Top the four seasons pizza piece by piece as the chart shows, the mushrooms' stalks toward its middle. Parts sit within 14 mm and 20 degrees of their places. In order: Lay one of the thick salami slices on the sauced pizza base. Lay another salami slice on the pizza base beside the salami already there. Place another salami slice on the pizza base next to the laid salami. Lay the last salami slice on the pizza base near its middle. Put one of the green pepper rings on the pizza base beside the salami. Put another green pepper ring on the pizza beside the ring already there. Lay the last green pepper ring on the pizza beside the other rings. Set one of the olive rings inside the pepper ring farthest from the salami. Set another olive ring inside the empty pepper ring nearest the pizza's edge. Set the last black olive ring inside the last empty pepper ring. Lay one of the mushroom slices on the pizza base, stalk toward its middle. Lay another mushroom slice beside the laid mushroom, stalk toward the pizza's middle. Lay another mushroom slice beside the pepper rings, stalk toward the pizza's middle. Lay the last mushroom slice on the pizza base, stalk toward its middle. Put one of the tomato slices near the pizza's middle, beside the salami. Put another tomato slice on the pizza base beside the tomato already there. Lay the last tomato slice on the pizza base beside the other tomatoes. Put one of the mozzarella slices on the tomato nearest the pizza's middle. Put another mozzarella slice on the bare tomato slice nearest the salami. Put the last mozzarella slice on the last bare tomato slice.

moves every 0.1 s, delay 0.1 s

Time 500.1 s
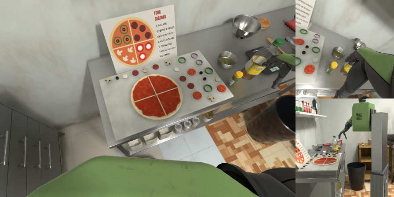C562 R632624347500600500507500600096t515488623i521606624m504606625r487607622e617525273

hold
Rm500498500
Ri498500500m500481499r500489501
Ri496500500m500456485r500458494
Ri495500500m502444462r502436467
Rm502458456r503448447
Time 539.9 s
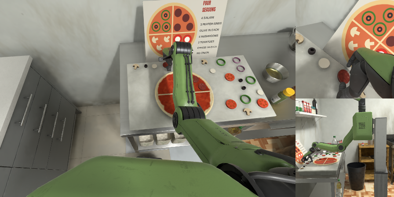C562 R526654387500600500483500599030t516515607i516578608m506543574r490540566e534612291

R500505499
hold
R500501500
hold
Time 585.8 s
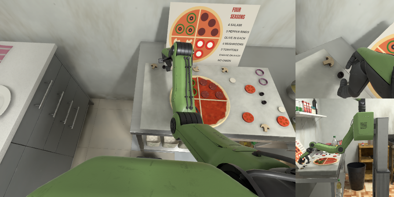C562 R524650382500600500480500598018t516524606i517570608m506543575r490540566e532615287

R498508502500500500500
R499507501
R500507500
R500506499
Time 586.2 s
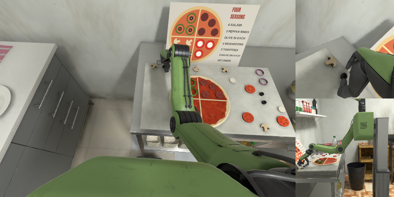C562 R523654383500600500479500598018t516524606i517570608m506544575r490540566e532614288

hold
hold
hold
Rt501505500i500495500
hold
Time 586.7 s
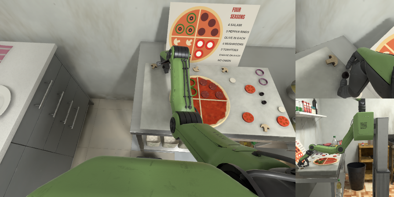C562 R523655383500600500479500598018t516524606i517570608m506544575r490540566e532615287

Ri501495500
Ri501495500
Ri500495500
Rt500501500i500495500
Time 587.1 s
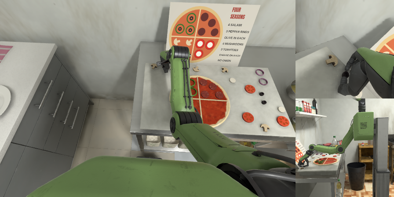C562 R523655383500600500479500598009t517529606i518563608m506543575r490540566e532615287

Rt500503500i500495500
Rt500504500i500495500
Rt500501500i500499500
Rt501502499i501498498m500500498r500500499
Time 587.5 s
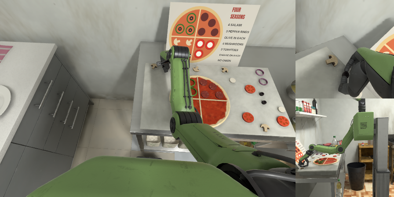C562 R523655383500600500479500598006t517530607i518560609m506543575r490540566e532615288

Rt501503498i501496497m500500497r500500497
Rm500500497
Rt500503499i501495498m500500497r500500497
Rm500500497r500500497
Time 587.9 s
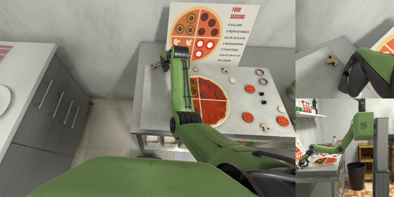C562 R523655383500600500479500598005t518532606i518561608m506544571r490540563e532615287

Rm500500497
Rm500500497r500500497
hold
R500498500t499502499m500500497r500501497
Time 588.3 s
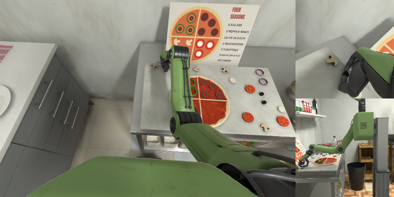C562 R523655383500600500479500598005t518532606i519561608m506544568r490540560e532615288

R500495500
R500492499
R501490497m500501498r500501499
R502489495
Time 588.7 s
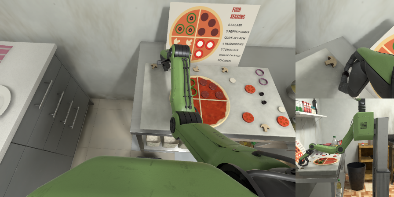C562 R523652382500600500479500598005t518532606i519561608m506544565r490541558e532615287

R503489492
R504490489
R506492486500501500500
R508494484500502500500
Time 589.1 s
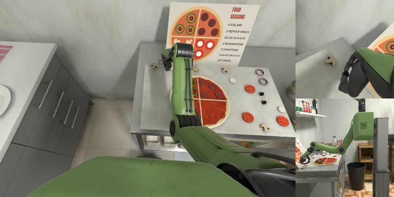C562 R525648378500600500480500598006t518532606i519561608m506545564r490542557e532617284

R509496482500502500500
R510497480500502500500
R511498479499503500500
R511499477499504500500
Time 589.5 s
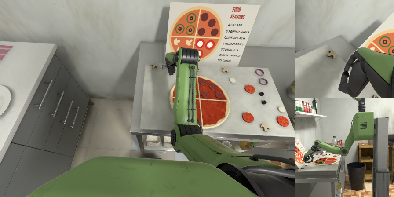C562 R529646370500600501483499599006t518532606i519561608m506545564r490542557e532621279

R512499475500504500500
R512499474500504500500
R512499476500504500500
R511500478499504500500
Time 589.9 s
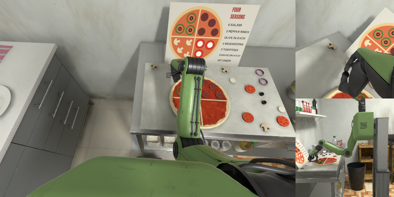C562 R534646359500600501489499599006t518532606i519561608m506545564r490542557e534625269

R510500480499503500500
R509501481500503500500
R508503482500503500500
R508503484500503500500
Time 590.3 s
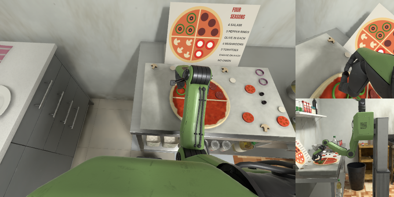C562 R538646349500600500495500600006t518532606i519561608m506545564r490542557e537629259

R508503486500503500500
R506505488499503500500
R504507492
R502508495500501500500
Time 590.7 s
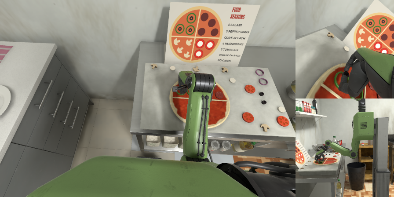C562 R541648344500600500499500600006t518532606i519561608m506545564r490542557e538630255

R502508498500501500500
R501508499
R500506500
R500503500
